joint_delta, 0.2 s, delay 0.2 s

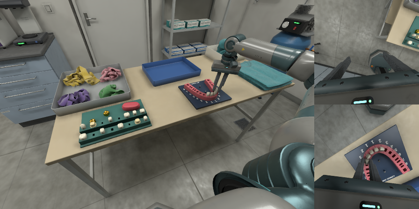R joints 98 82 -97 91 -89 91 -126, 504 -639 62, 0 0 -100, 71 70 0, 18. L joints 116 72 -84 116 112 -113 69, 440 421 264, 0 0 -100, 33 -94 0, 128. Torso joints 631. Base. Head -28 44. Camera 126 -38 520, 64 -33 -69, -46 -89 0

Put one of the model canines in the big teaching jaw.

R495499500499498494500482 L500499500499500500500500 B500500500 E500500
